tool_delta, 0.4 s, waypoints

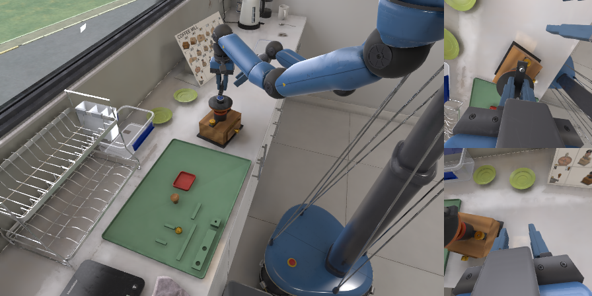R 83 714 1149, -65 75 13, 20 0 98, 44. L 6 662 1020, 0 100 1, 99 0 -16, 17. Base. Camera 1737, 1 71 70, 100 -1 0

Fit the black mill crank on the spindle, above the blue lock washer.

R500500500 L500501505500500500483
